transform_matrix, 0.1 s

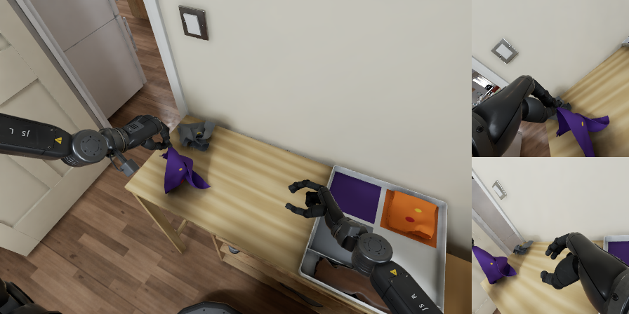R 517 -80 981, -9 90 -42, 98 16 14, 33, tips 15 23 124, 24 71 125, 6 71 125, -10 40 66, -22 40 59. L 470 279 1072, 35 -4 -94, -93 13 -35, 0, tips 12 -40 125, 24 -48 125, 6 -48 125, -10 -43 56, -22 -42 51. Base. Camera 182 -123 1613, 50 31 -81, 47 -88 -5
right matrix: -0.190 0.978 -0.091 0.517 0.397 0.161 0.904 -0.080 0.898 0.135 -0.419 0.981; gripper: 0.033; thumb: 0.015 0.023 0.124; index: 0.024 0.071 0.125; middle: 0.006 0.071 0.125; ring: -0.010 0.040 0.066; little: -0.022 0.040 0.059
left matrix: -0.134 -0.929 0.346 0.470 -0.991 0.128 -0.040 0.279 -0.007 -0.348 -0.937 1.072; gripper: 0.000; thumb: 0.012 -0.040 0.125; index: 0.024 -0.048 0.125; middle: 0.006 -0.048 0.125; ring: -0.010 -0.043 0.056; little: -0.022 -0.042 0.051
base: 0.000 0.000 0.000

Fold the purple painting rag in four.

right matrix: -0.190 0.978 -0.091 0.517 0.398 0.161 0.903 -0.080 0.897 0.135 -0.420 0.981; little: -0.021 0.040 0.059
left matrix: -0.117 -0.937 0.329 0.482 -0.993 0.111 -0.038 0.249 -0.001 -0.331 -0.944 1.101; thumb: 0.016 -0.054 0.120; index: 0.022 -0.042 0.123; middle: 0.006 -0.044 0.123; little: -0.021 -0.041 0.052
